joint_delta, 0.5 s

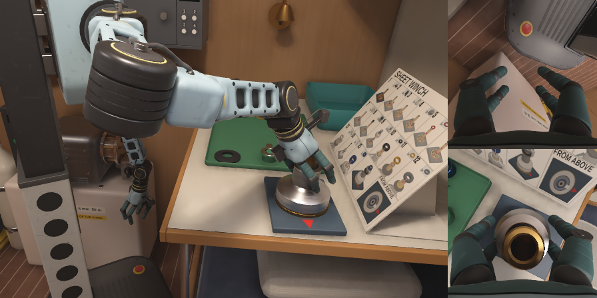R joints 89 107 -106 128 -119 47 -56, 418 -431 972, 54 -4 -84, -6 -100 0, 82, tips 19 -50 131, 19 49 132, -19 39 134, -19 -39 134. L joints 16 4 -111 17 -97 25 -126, 159 202 464, -20 2 -98, -90 -40 17, 46, tips 19 31 131, 19 -31 131, -19 -31 131, -19 31 131. Torso joints 754. Base. Camera -74 -879 1358, 45 76 -47, 87 -48 5

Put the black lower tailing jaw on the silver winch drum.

R556484678514708724403493t500504500i500497500m500507497r500493497 L500499501498501500498501t500500500i500500501m500500501r500500501 B500500500
